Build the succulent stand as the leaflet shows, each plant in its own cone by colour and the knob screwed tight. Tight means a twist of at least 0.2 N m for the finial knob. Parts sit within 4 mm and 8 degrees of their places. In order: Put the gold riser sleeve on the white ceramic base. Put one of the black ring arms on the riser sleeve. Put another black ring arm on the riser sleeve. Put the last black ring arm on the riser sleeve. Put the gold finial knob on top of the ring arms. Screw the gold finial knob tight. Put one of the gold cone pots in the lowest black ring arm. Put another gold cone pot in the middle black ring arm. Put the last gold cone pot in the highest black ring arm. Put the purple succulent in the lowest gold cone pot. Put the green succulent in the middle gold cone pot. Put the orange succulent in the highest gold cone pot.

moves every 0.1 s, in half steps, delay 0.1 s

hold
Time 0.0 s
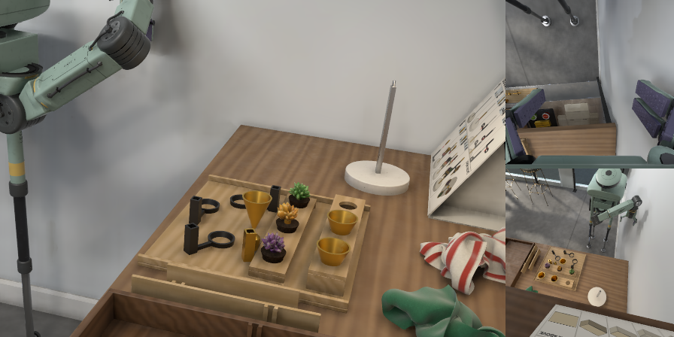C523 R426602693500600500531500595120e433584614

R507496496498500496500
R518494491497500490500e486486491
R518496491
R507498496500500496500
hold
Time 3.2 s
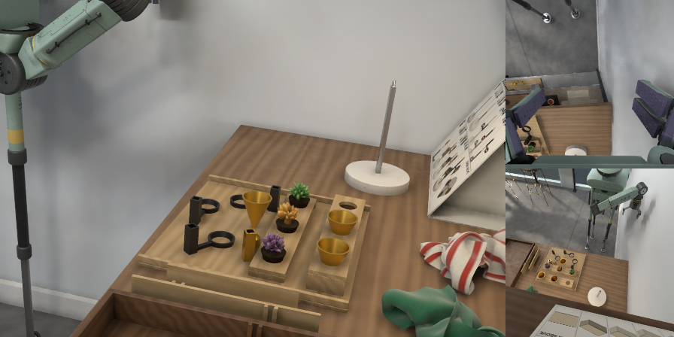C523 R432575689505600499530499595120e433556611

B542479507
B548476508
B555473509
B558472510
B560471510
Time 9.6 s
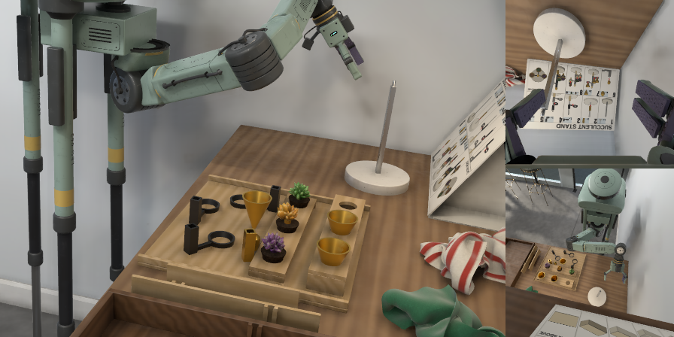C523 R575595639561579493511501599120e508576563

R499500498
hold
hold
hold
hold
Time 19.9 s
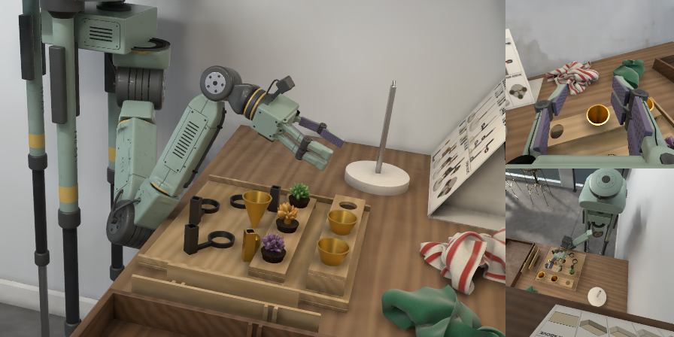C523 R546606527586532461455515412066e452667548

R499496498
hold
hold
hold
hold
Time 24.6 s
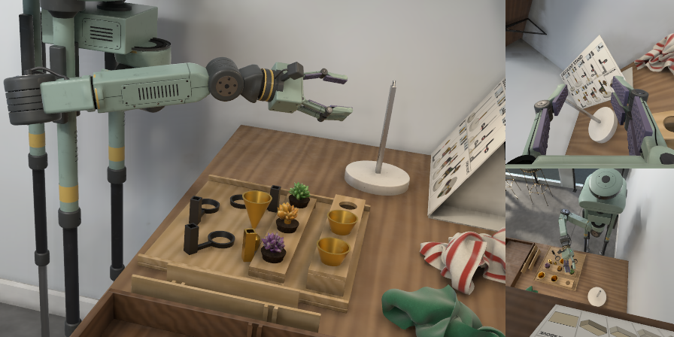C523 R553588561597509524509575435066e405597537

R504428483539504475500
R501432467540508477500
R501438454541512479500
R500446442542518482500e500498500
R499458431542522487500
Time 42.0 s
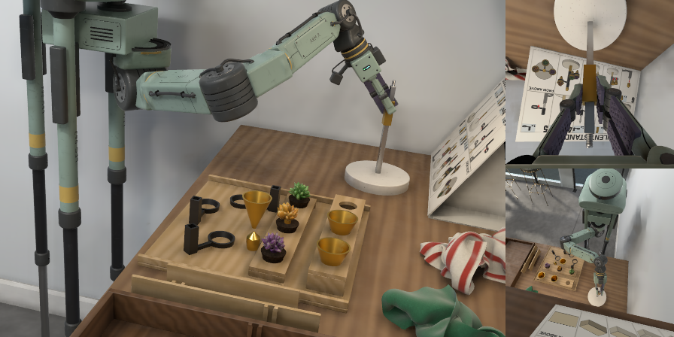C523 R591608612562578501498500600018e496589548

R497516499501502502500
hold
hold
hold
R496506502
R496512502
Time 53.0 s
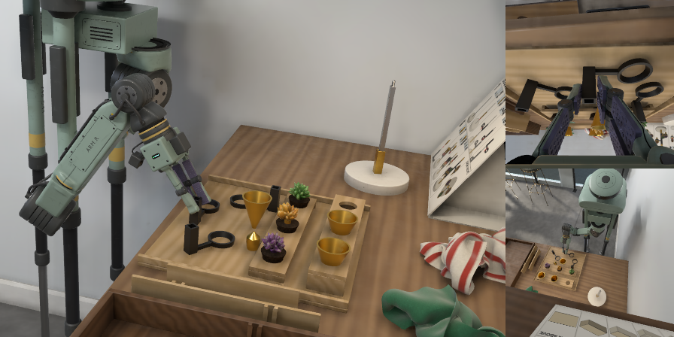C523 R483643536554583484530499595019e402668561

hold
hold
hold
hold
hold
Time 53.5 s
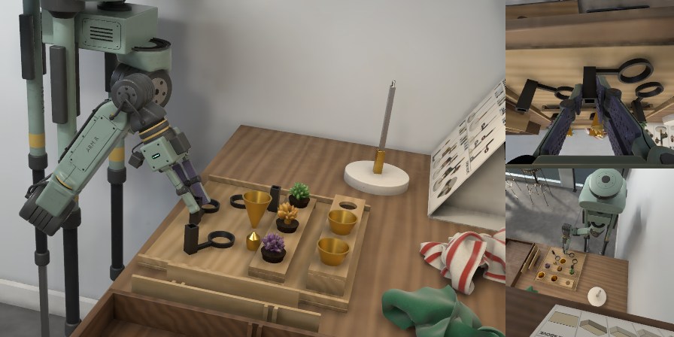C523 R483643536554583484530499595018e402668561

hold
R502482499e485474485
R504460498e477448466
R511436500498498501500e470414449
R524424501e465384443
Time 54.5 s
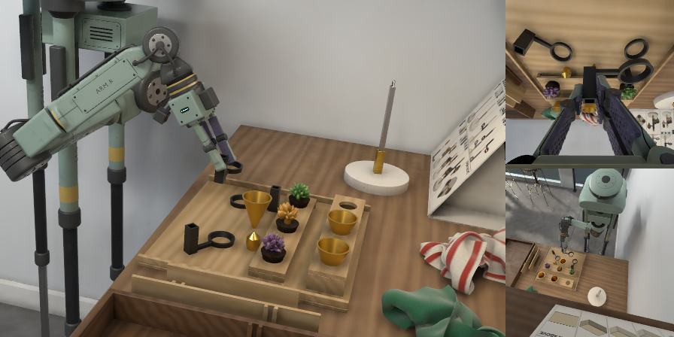C523 R497618537551585486526501597018e395627543

R565444525500492500500e560432462
R567450535499492498500
R565456538500494496500
R566458540500494496500
R567458541499492498500e564446482
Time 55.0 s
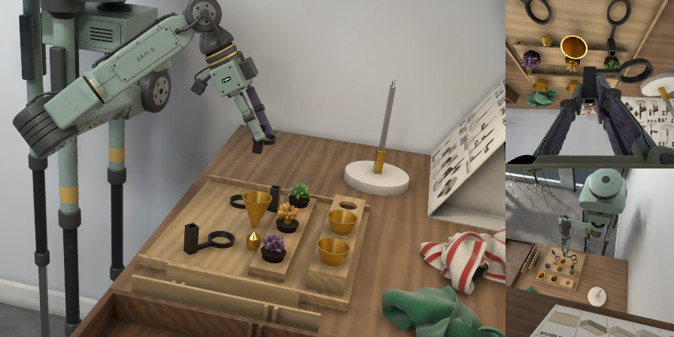C523 R514605545552585490519500598018e412609533

R567458541499492498500
R564458540500492496500
R564456540500492496500
R566454540499494498500e566448498
R569454541499494498500
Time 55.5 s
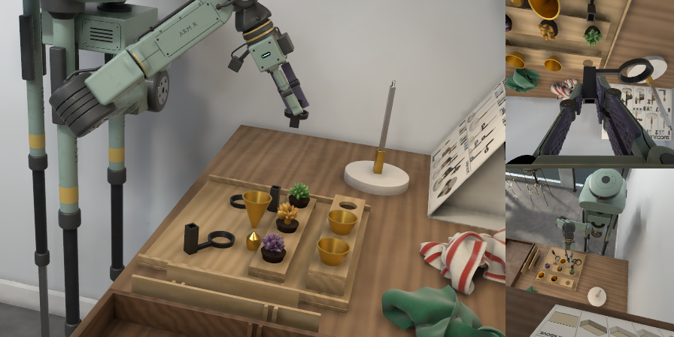C523 R532593556554584493512500599018e430596529

R569456541498492496500
R566458540500492496500
R565456542500492496500e565456516
R565464547499494498500
R567470552499494498500e578472520
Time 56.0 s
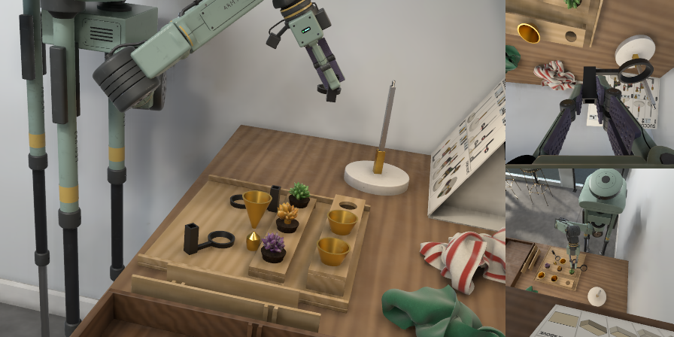C523 R550581568556583497505500600018e449582532

R568484559
R569494562501496497500
R567496563499496498500
R565496562499496498500e563476532
R565494564499496498500
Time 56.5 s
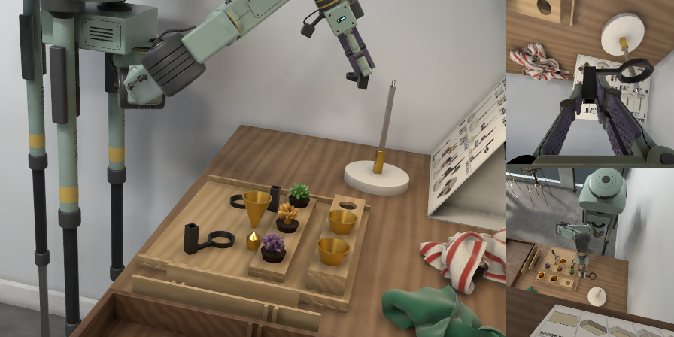C523 R569578584556583499501501600018e470575539

R565494562501496497500e581502538
R567494563502496499500
R567498563500496500500
R554498568
R541502572499498498500e556502542
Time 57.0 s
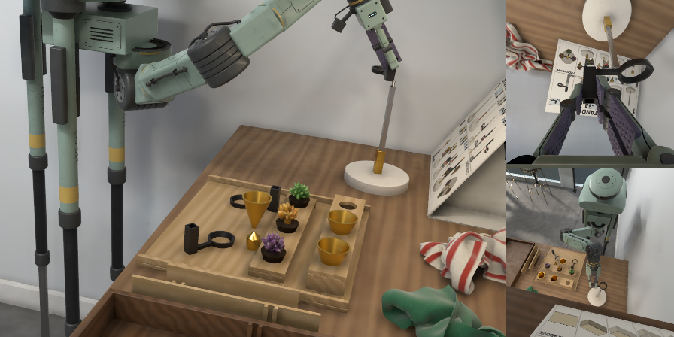C523 R586577601555583501498501600018e490572550

R523506562e550516531
R510510546
R504506524
hold
R498500501
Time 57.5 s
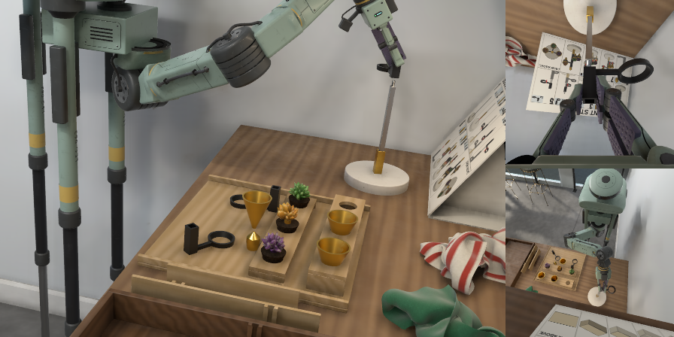C523 R591578613556583501497501600018e501574558

hold
R500500500
R501502497502500499500
R500506496502498499500
R500510496
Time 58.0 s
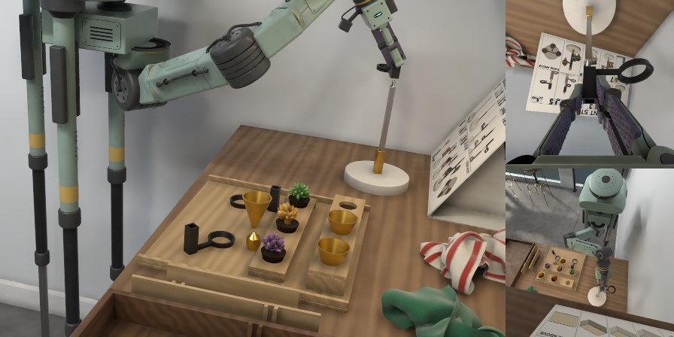C523 R591579613556583501497500600018e501574558

R499512498
R500514500
R500514500
R502512499
R502508499
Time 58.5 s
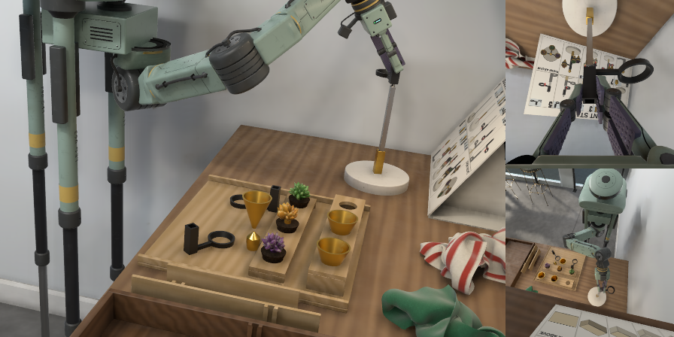C523 R591582612556583502497500600018e500576556

R500504500
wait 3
R500500500
R500502500
R500506500
R500508500
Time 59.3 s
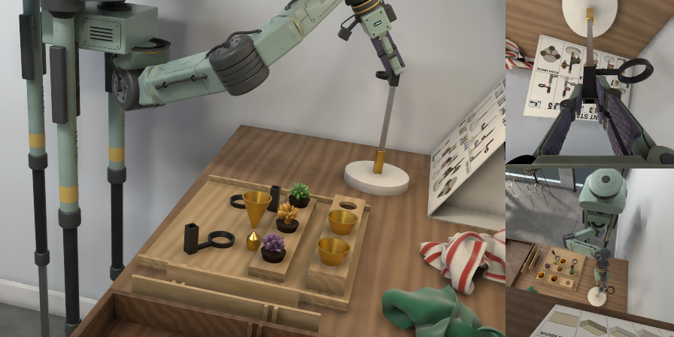C523 R591583612556583502496500600018e500577556

R498508501
R498506501
R500504500
R500504500
hold
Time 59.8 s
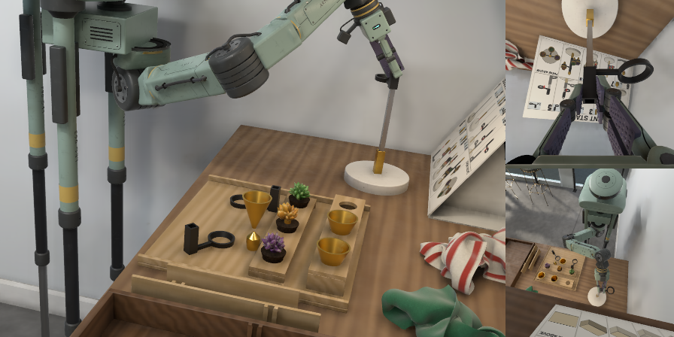C523 R591585612557582502497500600018e500578555

hold
hold
R500504500
R500512500
R500520500
R501524502
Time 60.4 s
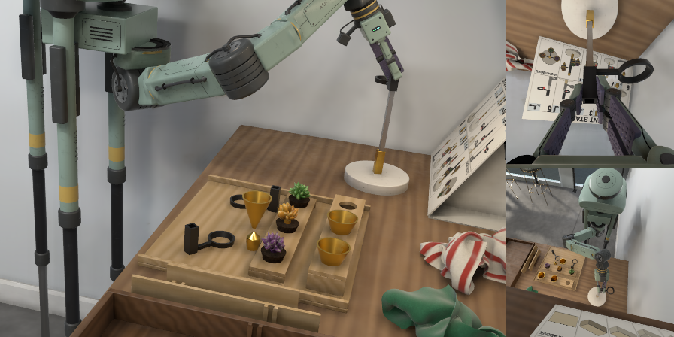C523 R591586612556583502497500600018e500579555

R500524500
R498526501e494510492
R498526501
R500526500
R499526498
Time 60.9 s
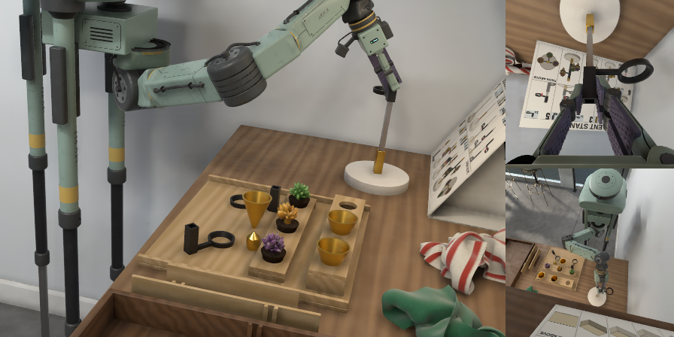C523 R591593612557582502497500600018e500582553

R497526499
R498526501
R500528500
R499526498
R499526498
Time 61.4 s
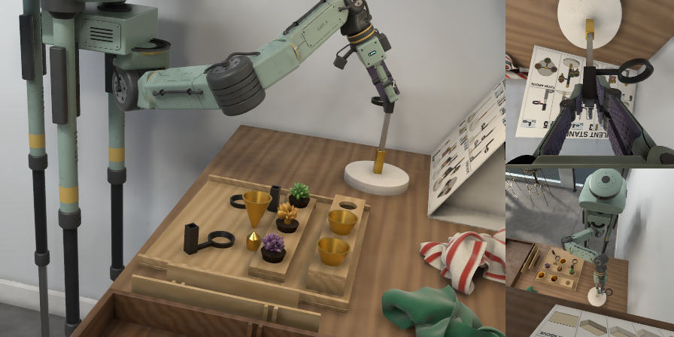C523 R591600612557582502497500600018e500587551

R498524501e495508493
R499522503
R500522500
R500526500
R498526501
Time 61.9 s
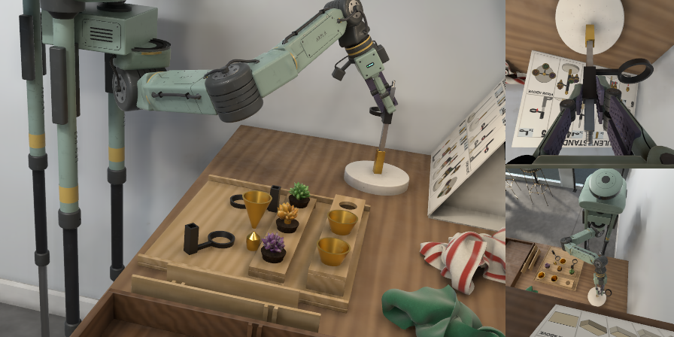C523 R591607612556582502497500600018e499590550

R499526503
R501526502
R501526502
R499526503e498510494
R499526503
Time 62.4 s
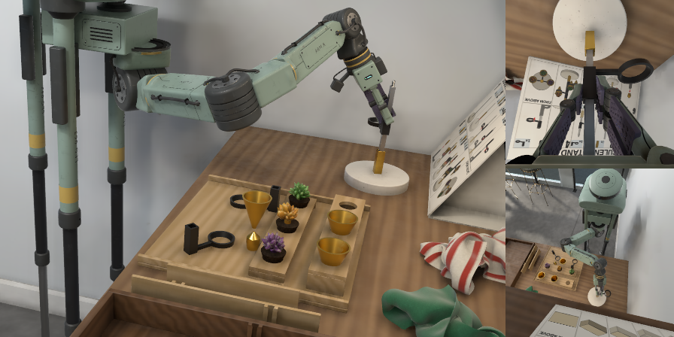C523 R591614612556583502497500600018e499594548

R499526503
R501528502
R501528502
R501526502
R501520502
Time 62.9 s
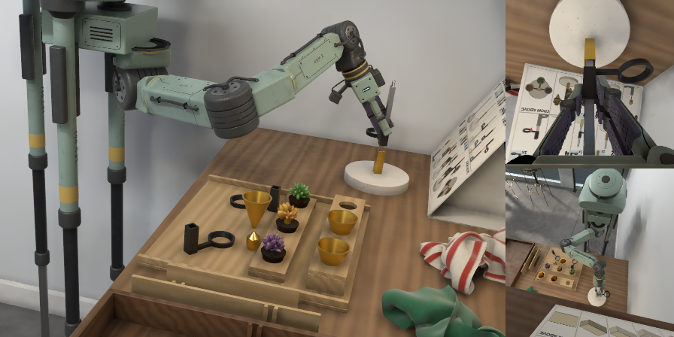C523 R591621612557582502497500600018e499598547

R501516502
hold
hold
R501504502e497496499
hold
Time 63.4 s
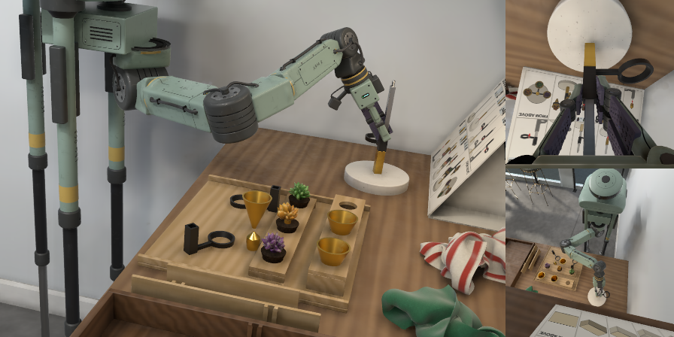C523 R591624612557582502497500600018e498600547

hold
hold
R501506502500500500520
hold
R501504502
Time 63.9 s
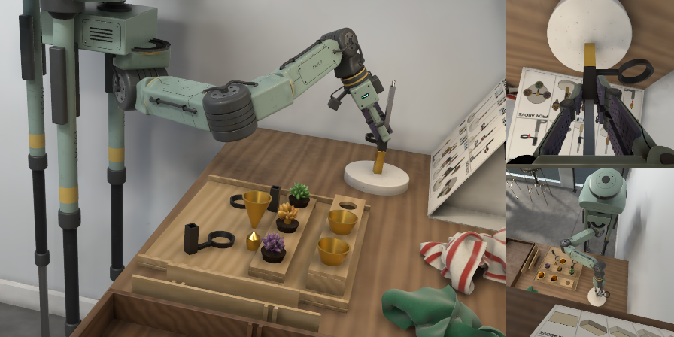C523 R591625612557582502497500600021e498599547

hold
hold
hold
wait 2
R487494499
R471490499
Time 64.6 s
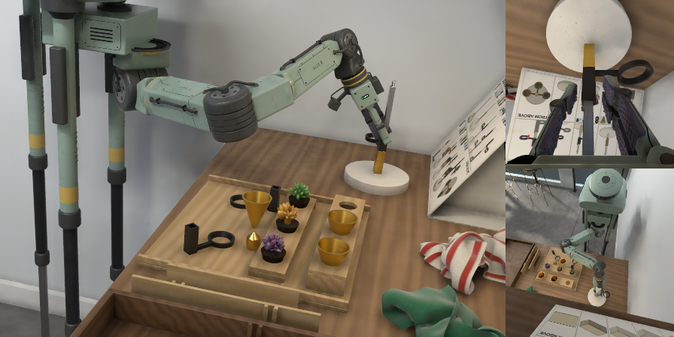C523 R591625613557582502497500600038e498599547

R454484499
R444482500e471490482
R450484499
R464488497
R482494499
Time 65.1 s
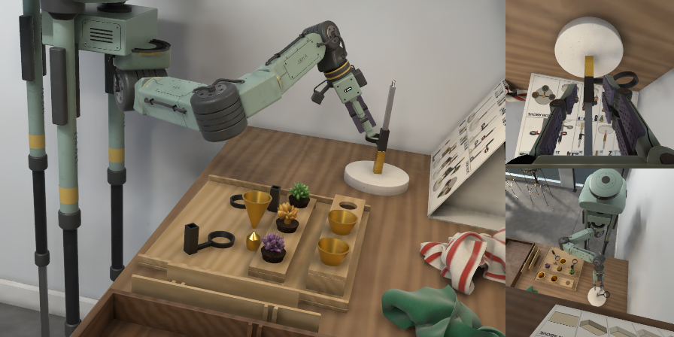C523 R580621612557582502497500600038e492598543

hold
hold
hold
R486500488501502502500
R468498474501504502500
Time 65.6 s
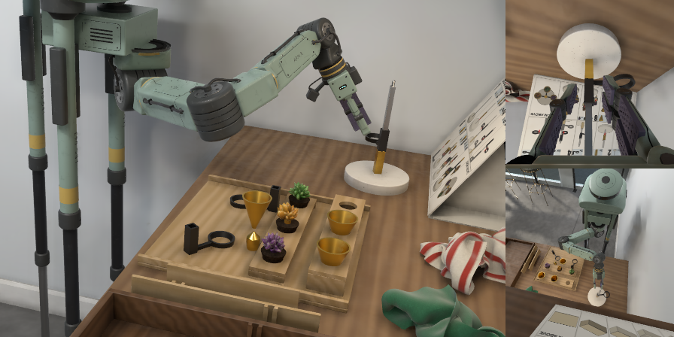C523 R577620612557582502497500600038e491597542

R450498458501508502500e452498472
R437500448500510504500
R431500442500510506500
R427500439500510506500
R429500439500510506500e424508473
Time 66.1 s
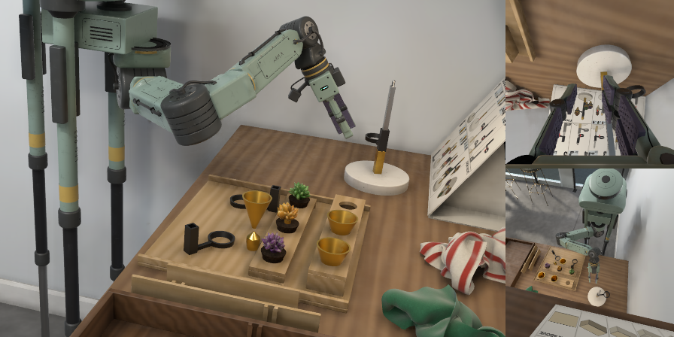C523 R564620601554584498504499600038e478599535

R432502440500510506500
R434508441500512504500
R431514438500512504503
R430516436500512506500e414522486
R435516438500512506495
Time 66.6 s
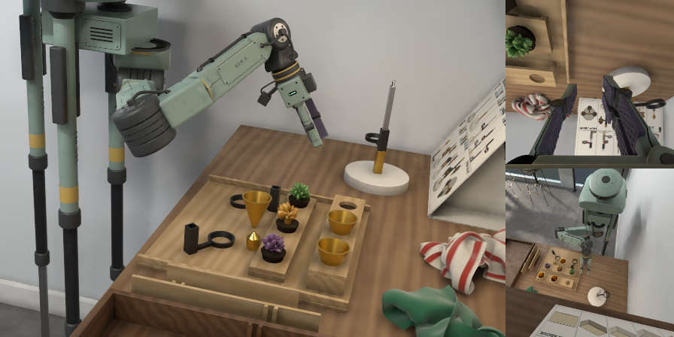C523 R545621585551586493514499599040e456604528

R439516437500514504500
R442514439500512504492
R451510451500510504500
R462510466499508503500e450510505
R480506482
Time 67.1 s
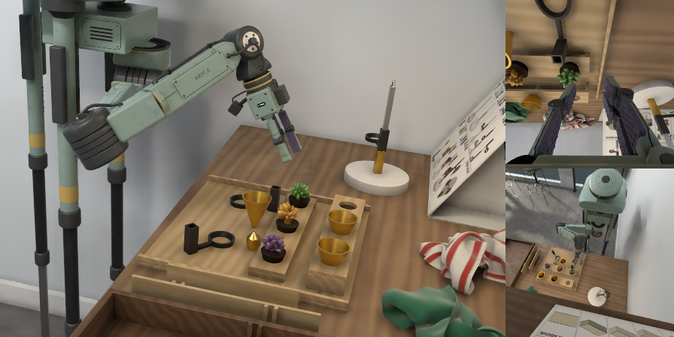C523 R529625569547587489524500597041e435611528

R493502494501502502500
hold
hold
hold
hold
R495504493499500498500
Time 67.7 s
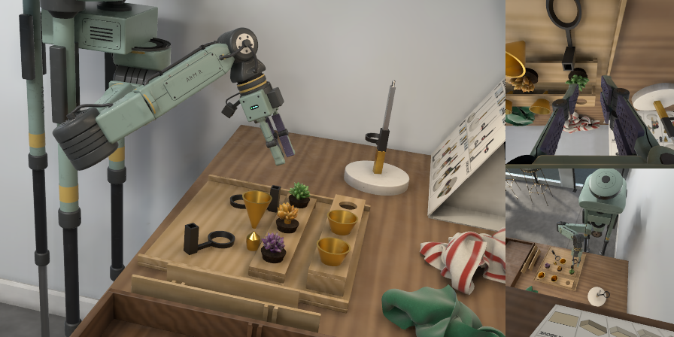C523 R526626567546588488526500596033e432612528

R489510485
R483514479498500496500
R480518474498500496500
R477522471498500496500
R477524471498502496500
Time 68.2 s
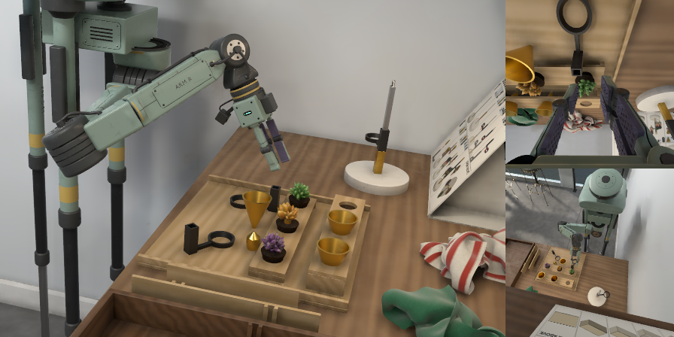C523 R523628562548587487526500596033e425617529

R489528479498502496500
R503534486498500496500
R510538494e490526506
R511536495499500498500
R512530497
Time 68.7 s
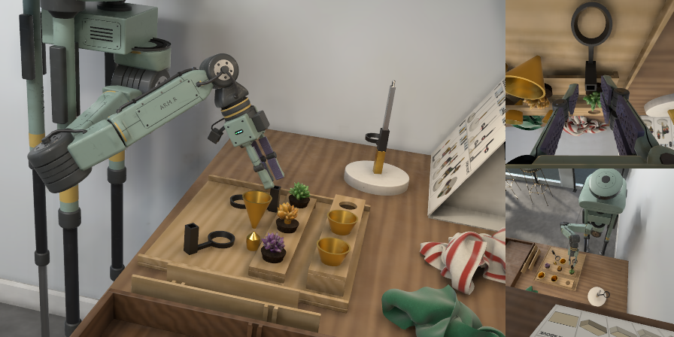C523 R521637557551585486527500596033e418627533

R510522498
hold
hold
R500500500
hold
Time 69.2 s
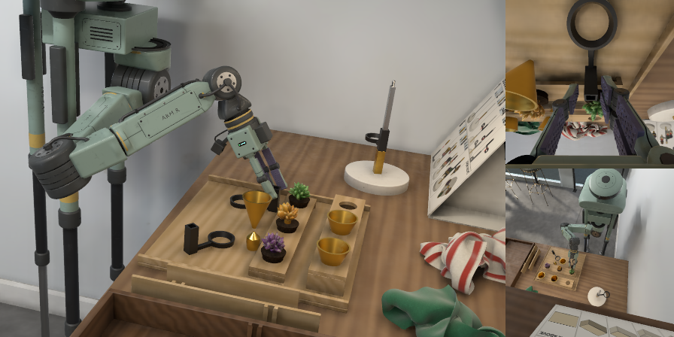C523 R523642557551585486527500596033e418630533

R500500500500500500496
R501500502
R503500503500500500477
hold
hold
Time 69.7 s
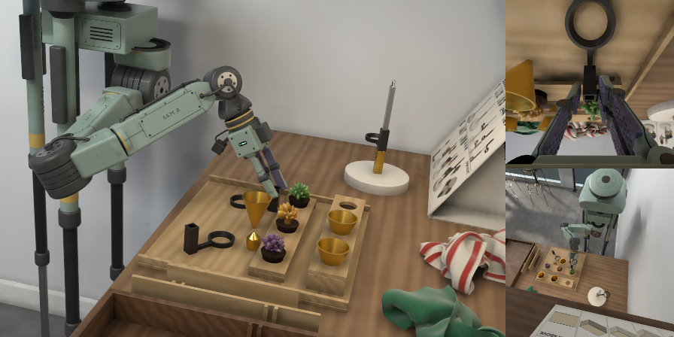C523 R524642557551585486527500596023e418630533

hold
hold
hold
hold
hold
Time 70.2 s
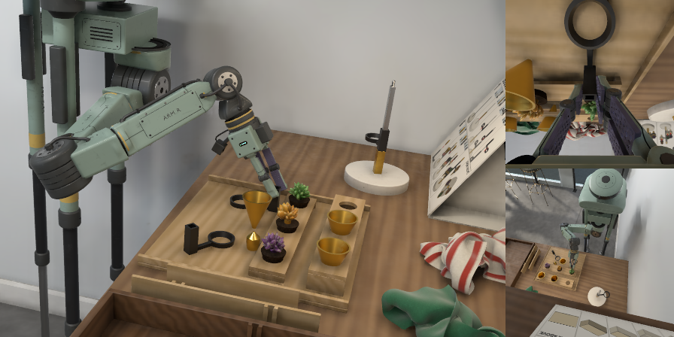C523 R524642557551585486527500596019e418630533

hold
hold
R498482501
R498462501
R500438504e516452487
